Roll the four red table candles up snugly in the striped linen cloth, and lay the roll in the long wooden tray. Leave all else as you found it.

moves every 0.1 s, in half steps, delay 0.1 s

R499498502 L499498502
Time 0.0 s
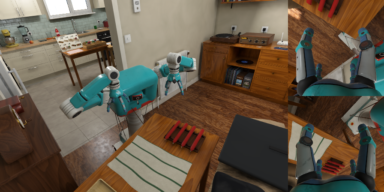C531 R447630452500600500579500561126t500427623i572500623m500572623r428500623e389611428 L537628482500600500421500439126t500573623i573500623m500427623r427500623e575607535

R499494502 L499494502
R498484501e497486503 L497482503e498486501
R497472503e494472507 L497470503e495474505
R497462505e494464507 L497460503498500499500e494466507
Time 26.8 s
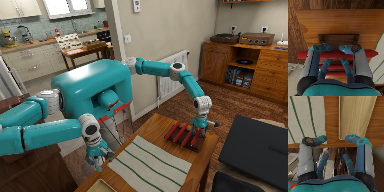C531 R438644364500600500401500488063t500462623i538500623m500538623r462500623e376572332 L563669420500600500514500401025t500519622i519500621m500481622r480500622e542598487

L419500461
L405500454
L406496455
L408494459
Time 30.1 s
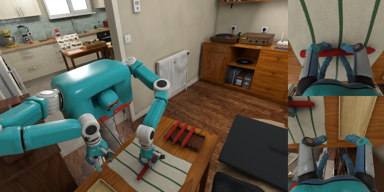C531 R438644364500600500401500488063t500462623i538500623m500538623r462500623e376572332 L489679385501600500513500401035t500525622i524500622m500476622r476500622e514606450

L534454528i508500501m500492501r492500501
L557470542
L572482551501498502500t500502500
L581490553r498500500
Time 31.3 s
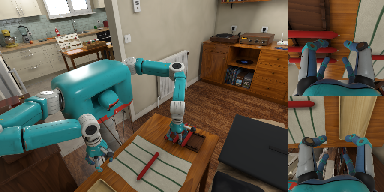C531 R438644364500600500401500488063t500462623i538500623m500538623r462500623e376572332 L533668415500600500516500401055t500535623i534500623m500466623r466500623e541595484

L585490555500496500500
L577492551
L546494532
hold
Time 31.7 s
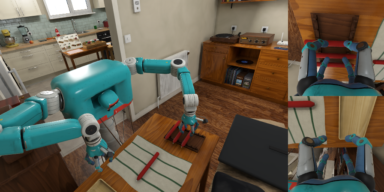C531 R438644364500600500401500488063t500462623i538500623m500538623r462500623e376572332 L551667426500600500518500402055t500535623i534500623m500466623r466500623e545594496

hold
hold
L494524502500506500500
L488550500499510498500
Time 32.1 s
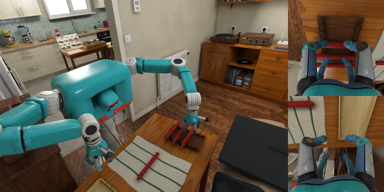C531 R438644364500600500401500488063t500462623i538500623m500538623r462500623e376572332 L553667428500600500518500402055t500535623i534500623m500466623r466500623e545594497

L489556502499508498500
L494544502
L497526502
hold
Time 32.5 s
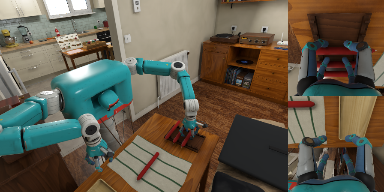C531 R438644364500600500401500488063t500462623i538500623m500538623r462500623e376572332 L551678428501600500513500401055t500535623i534500623m500466623r466500623e544600496

hold
Lt500496500i496500500m500504500r504500500
Lt500488500i489500500m500512500r512500500
Lt500488500i488500500m500512500r512500500
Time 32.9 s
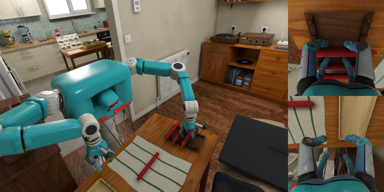C531 R438644364500600500401500488063t500462623i538500623m500538623r462500623e376572332 L551679428501600500513500401055t500534623i534500623m500466623r466500623e544601496

Lt500496500i496500500m500504500r504500500
Lt500495498i492500497m500508497r508500497
Lt500492496i488500495m500512495r512500495
Lt500493498i491500497m500509497r509500497
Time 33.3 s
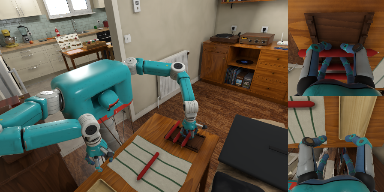C531 R438644364500600500401500488063t500462623i538500623m500538623r462500623e376572332 L551679428501600500513500401036t500525623i524500623m500476623r476500623e544600496

Lt500493498i491500497m500508497r508500497
L498494501t500492497i489500496m500510496r509500496
L498484501i488500496m500511496r510500496
L497468499
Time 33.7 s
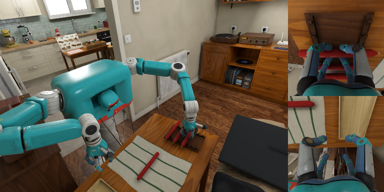C531 R438644364500600500401500488063t500462623i538500623m500538623r462500623e376572332 L551679428501600500513500401029t500522622i522500622m500479622r480500622e544600496

L497450499r510500496
L497440499i489500495
L498456501
hold
